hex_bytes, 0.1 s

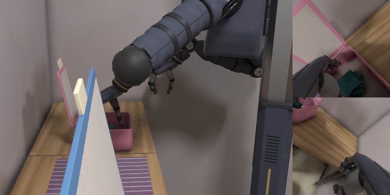R 71 426 1561, 1 100 1, -100 1 0, 38, tips 15 20 124, 21 73 125, 4 73 125, -12 74 121, -28 76 109. L -134 441 1207, 0 100 0, 100 0 -2, 96, tips 15 10 124, 21 -103 125, 4 -104 125, -13 -105 121, -28 -99 105. Base. Camera 510, 0 28 96, 100 -1 0

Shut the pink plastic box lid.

8008008008008008009A78008008008008008008008008008008008008008008007F880478980D7F9809000800800800800800800800800800800800800800800800800800800
